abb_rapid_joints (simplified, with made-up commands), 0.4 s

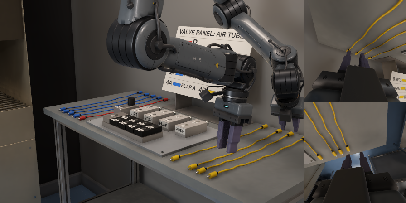R joints -10 12 -56 95 4 -89 10, 167 -19 101, -11 -11 -99, 69 -72 0, 28. L joints 19 26 -66 78 -35 -88 -14, 361 235 87, 19 56 -80, -95 31 0, 28. Torso joints 744. Base. Camera 172 -983 472, -20 95 -25, 98 21 -1
T_ROB_R: MoveAbsJ [-10.1,11.5,-56.1,95.1,3.8,-88.8,9.6], v10, fine, tool0;
T_ROB_R: g_MoveTo 28.1;
T_ROB_L: MoveAbsJ [19.3,25.5,-66.0,78.5,-35.3,-88.3,-14.1], v10, fine, tool0;
T_ROB_L: g_MoveTo 28.3;
Set_torso [743.6];
Set_base [0.0,0.0,0.0];

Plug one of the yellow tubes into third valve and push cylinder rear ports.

T_ROB_R: MoveAbsJ [-6.0,3.5,-58.3,81.0,2.4,-91.8,8.7], v150, fine, tool0;
T_ROB_L: MoveAbsJ [33.2,27.6,-93.2,70.0,-28.4,-81.6,-12.0], v300, fine, tool0;
Set_base [-0.3,0.0,0.0];
